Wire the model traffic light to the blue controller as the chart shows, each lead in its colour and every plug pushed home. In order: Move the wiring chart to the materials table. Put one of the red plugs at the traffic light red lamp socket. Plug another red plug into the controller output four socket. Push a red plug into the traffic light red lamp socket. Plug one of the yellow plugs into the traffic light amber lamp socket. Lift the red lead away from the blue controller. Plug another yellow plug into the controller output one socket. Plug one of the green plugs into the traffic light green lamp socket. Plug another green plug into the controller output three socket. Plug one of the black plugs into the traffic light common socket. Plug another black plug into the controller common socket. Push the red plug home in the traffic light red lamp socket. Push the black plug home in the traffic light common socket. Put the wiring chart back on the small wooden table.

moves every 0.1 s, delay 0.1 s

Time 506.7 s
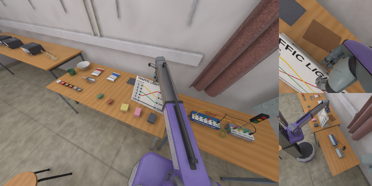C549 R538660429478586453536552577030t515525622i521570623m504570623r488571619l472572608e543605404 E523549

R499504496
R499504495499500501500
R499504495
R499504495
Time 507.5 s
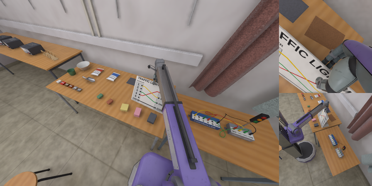C549 R537664427477584452536554576030t515525622i521570623m504570623r488571619l472572608e543608403 E523549

R500502497
hold
hold
hold
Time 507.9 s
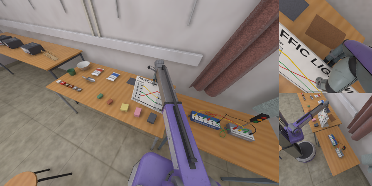C549 R537666426477584451536554576030t515525622i521570623m504570623r488571619l472572608e543610402 E523549

Rt500504500i500495500m500496500r500497500l500495500
Rt500506500i500493500m500494500r500495500l500493500
R500498498500500501500i500493500m500494500r500495500l501493500
Rt500505500i500493499m500493500r500495500l501494500
Rt500505500i500494499m500494500r500495500l500496500
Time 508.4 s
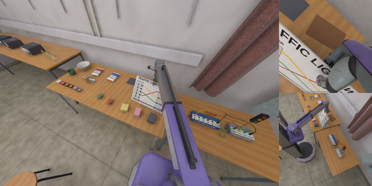C549 R536666426476584451536554576018t515530622i521563623m504564623r488566619l472565608e543610402 E523549

R501499499t500505500i500495499m500494500r500495500l500496500
Rt500505500i500495499m500493500r500495500l500496500
Rt500505500i500495499m500494500r500495500l500496500
Rt500505500i500496499m500494500r500495500l500495500
